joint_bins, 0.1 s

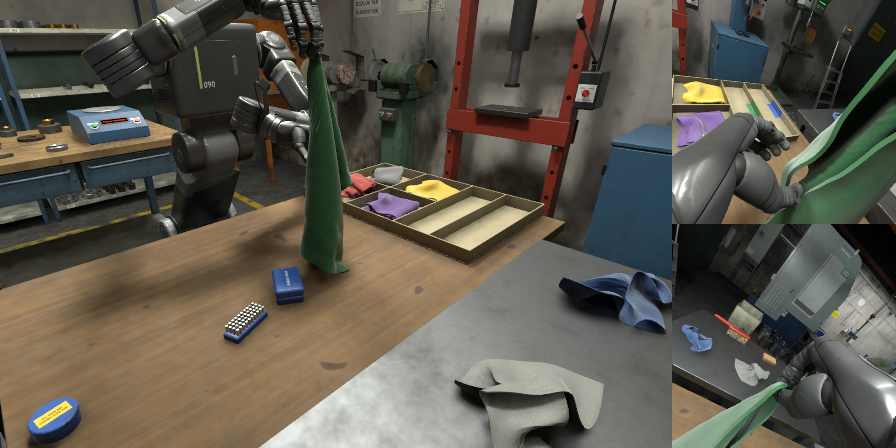R joints 87 26 -62 105 29 -97 64, 567 -91 1257, 47 -5 -88, 88 -9 47, 0, tips 16 43 123, 18 58 126, 5 55 125, -13 50 122, -28 53 109. L joints 51 -3 -71 89 -22 -111 149, 536 -38 1035, 83 -19 -52, -24 -97 -4, 45, tips 15 -17 124, 21 -77 125, 4 -77 125, -13 -77 122, -28 -79 110. Torso joints 371. Base. Camera 1156 -634 1272, -64 65 -42, 72 70 -2

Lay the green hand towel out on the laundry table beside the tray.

128 128 128 128 128 128 128 0 128 128 128 128 128 128 128 128 128 128 128 128 128 128 128 128 128 128 127 128 129 129 118 128 128 128 128 128 128 128 128 128 128 128 128 128 128 128 129 128 128 128
